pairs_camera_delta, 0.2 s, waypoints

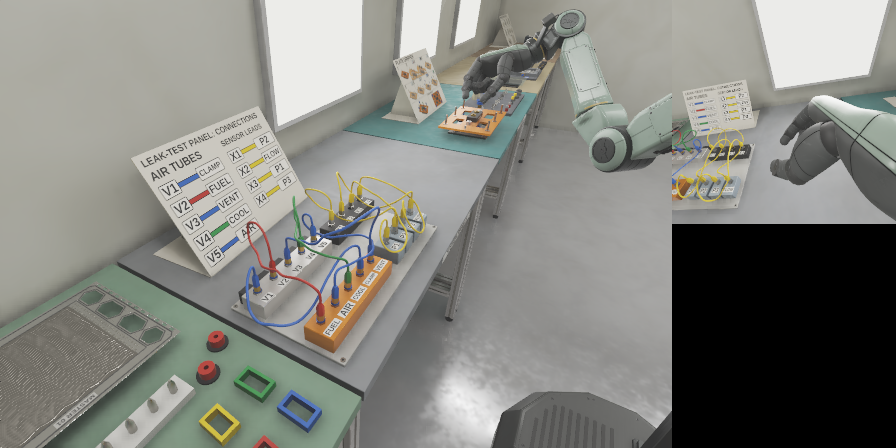R 373 -345 989, -50 86 -1, -68 -39 61, 17, tips 19 31 148, 21 81 150, 8 53 89, -13 48 80. Base. Camera 1410, -2 -84 -55

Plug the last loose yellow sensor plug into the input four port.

position x=+2 y=+0 z=+0 rotation rx=-0.2 ry=-0.2 rz=-0.4 grip=-1 thumb thumb_x=+0 thumb_y=+1 thumb_z=+1 index index_x=+0 index_y=+0 index_z=+0 middle middle_x=+0 middle_y=+0 middle_z=+0 ring ring_x=+0 ring_y=-1 ring_z=+0 | base forward=+1 left=+0 turn_left=+0.0
